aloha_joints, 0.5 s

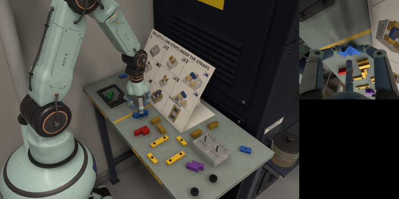R joints -17 17 130 -6 26 67, 334 108 907, 0 0 -100, 71 -70 0, 46, tips 0 -31 147, 27 15 147, -27 16 147. Torso joints 280. Base. Camera 10 -697 1679, 32 69 -65, 89 -46 -4
[-0.301, 0.296, 2.261, -0.098, 0.460, 1.166, 0.32, 0.000, -0.031, 0.147, 0.027, 0.015, 0.147, -0.027, 0.016, 0.147, 0.280, 0.000, 0.000, 0.000]

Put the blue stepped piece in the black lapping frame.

[-0.286, 0.352, 2.267, -0.085, 0.399, 1.150, 0.33, 0.000, -0.031, 0.147, 0.027, 0.015, 0.147, -0.028, 0.016, 0.147, 0.280, 0.000, 0.000, 0.000]
